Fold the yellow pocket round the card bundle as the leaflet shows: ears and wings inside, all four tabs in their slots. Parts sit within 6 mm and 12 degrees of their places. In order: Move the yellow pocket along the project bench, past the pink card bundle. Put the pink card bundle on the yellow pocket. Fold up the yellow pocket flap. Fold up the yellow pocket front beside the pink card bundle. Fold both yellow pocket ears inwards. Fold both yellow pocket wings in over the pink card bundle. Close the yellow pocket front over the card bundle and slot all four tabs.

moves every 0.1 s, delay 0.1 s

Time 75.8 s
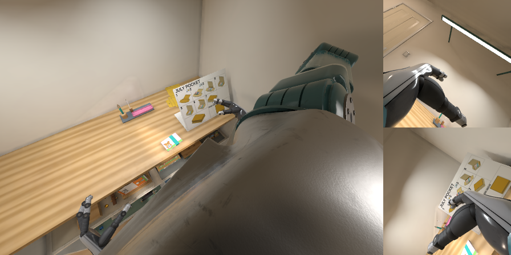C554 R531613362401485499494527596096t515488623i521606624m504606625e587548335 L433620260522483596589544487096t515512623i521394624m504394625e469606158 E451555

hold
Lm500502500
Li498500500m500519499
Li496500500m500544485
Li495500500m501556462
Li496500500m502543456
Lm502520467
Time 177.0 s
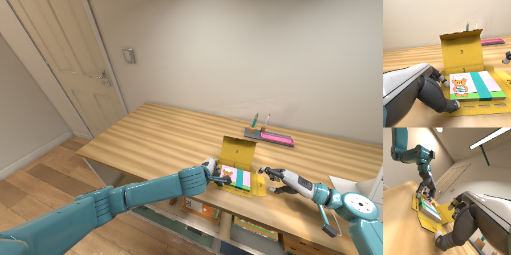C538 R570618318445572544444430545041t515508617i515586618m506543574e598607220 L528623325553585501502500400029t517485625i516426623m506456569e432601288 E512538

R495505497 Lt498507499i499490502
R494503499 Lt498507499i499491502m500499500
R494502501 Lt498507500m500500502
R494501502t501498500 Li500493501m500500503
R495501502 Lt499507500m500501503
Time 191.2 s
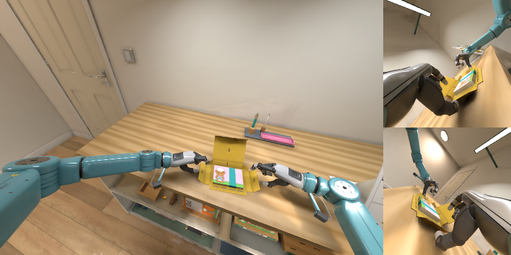C538 R565617322440572535438431537041t515509617i515585618m506543574e598605230 L510616332568572511429569488028t515483622i516424619m506456572e400575295 E512538

Lt501511502i500492500m500500501
Lt500508502i499497499m500500501
Lt500502498
L500504500t500499499
L501510500t500499500m500500499
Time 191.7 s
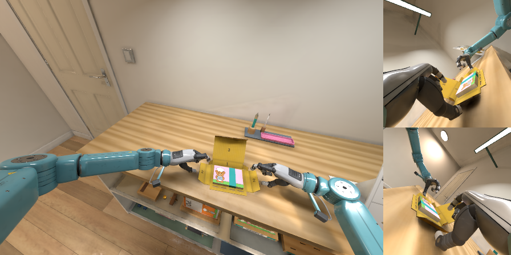C538 R565617322440572535438431537041t515509617i515585618m506543574e598605230 L509614332568572511429569488045t515495623i515415619m506456574e399574296 E512538

L501509500t500500499m500500501
Lt498498496m500500501
Lt500498496m500500501
Lt500499497
R499500501
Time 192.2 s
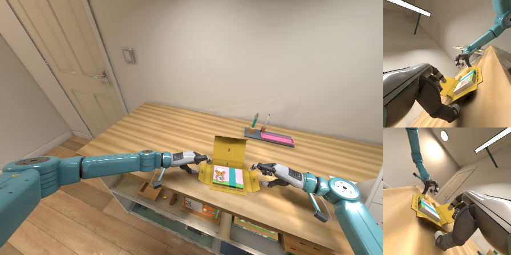C538 R565617322440572535438431537041t515509617i515585618m506543574e598605230 L509617332568572511429569488041t515492618i515415618m506456575e400576295 E512538

R496501505 L502501494
R492503509 L506503486
R487503509 L511503487
R484501507 L515502492
R485499504 L515499496
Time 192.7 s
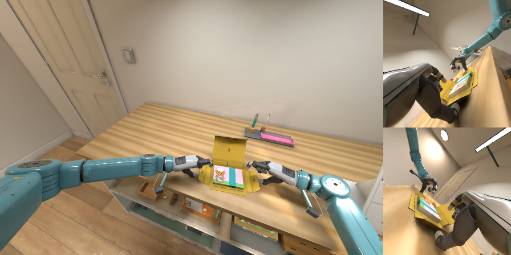C538 R561618326440572535438431537041t515509617i515585618m506543574e597605233 L513618328568572511429569488041t515492617i515415618m506456575e401578294 E512538

R487496502 L513496498
R488493502 L512492498
R489490502 L511489497
R490488502 L510489497
R490489501 L510489498
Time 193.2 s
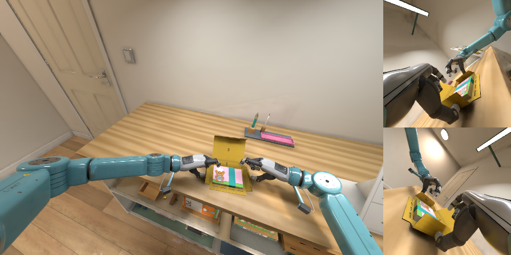C538 R554615327441572535438431537042t514508617i515585618m506543574e595606234 L519614327568572511429569488042t515492617i515415618m506456575e404578297 E512538

R490491502 L510491499
R491491502t501500500 L509491498501500500500
R495493504497508503500 L507493495506503501500
R498495506492517506500 L506495492513507502500t500500501i500498502
R499498506490522509500 L506494488518510503500t501504506i501495507
